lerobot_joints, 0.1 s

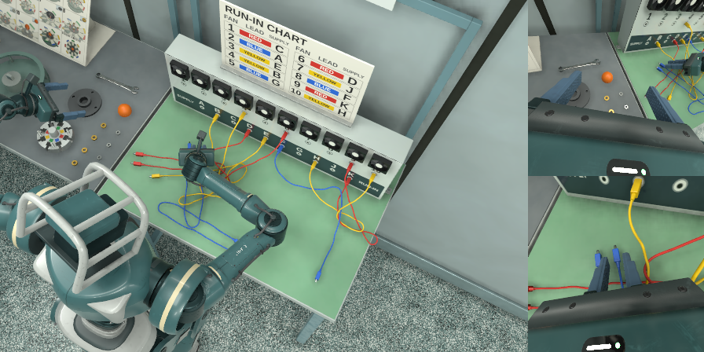R joints 77 20 -94 100 -143 60 65, 535 46 35, 61 34 -71, 48 -88 0, 24. L joints 79 111 -75 120 -60 38 -28, 415 413 211, 75 -39 -53, -46 -89 0, 110. Torso joints 360. Base. Camera -130 -476 1593, 39 16 -90, 47 -88 4
{"right_j1.pos": 77.4, "right_j2.pos": 20.0, "right_j3.pos": -93.9, "right_j4.pos": 99.9, "right_j5.pos": -143.1, "right_j6.pos": 59.6, "right_j7.pos": 65.4, "right_grip.pos": 22, "left_j1.pos": 79.3, "left_j2.pos": 110.8, "left_j3.pos": -75.0, "left_j4.pos": 120.2, "left_j5.pos": -60.3, "left_j6.pos": 38.2, "left_j7.pos": -28.5, "left_grip.pos": 100, "t1.pos": 360.0, "forward.pos": 0.0, "left.pos": 0.0, "turn_left.pos": 0.0}

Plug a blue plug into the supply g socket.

{"right_j1.pos": 75.8, "right_j2.pos": 17.7, "right_j3.pos": -94.3, "right_j4.pos": 95.4, "right_j5.pos": -144.4, "right_j6.pos": 57.7, "right_j7.pos": 65.0, "right_grip.pos": 22, "left_j1.pos": 79.3, "left_j2.pos": 110.9, "left_j3.pos": -75.1, "left_j4.pos": 120.2, "left_j5.pos": -60.3, "left_j6.pos": 38.2, "left_j7.pos": -28.5, "left_grip.pos": 100, "t1.pos": 360.0, "forward.pos": 0.2, "left.pos": 0.0, "turn_left.pos": 0.0}
